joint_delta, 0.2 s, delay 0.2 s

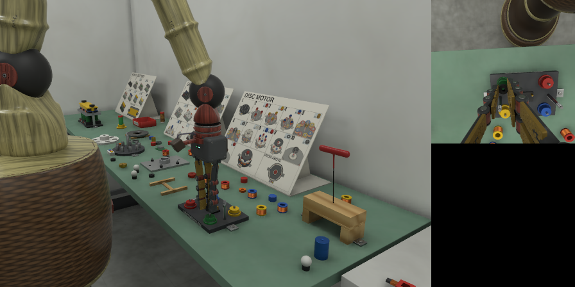R joints 29 11 42 106 0 21 -37, 414 -211 66, 0 0 -100, -13 99 0, 17. Torso joints 260. Base. Camera 98 -934 449, 40 87 -28, 91 -42 -1

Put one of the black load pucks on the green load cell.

R498506503496500495502483
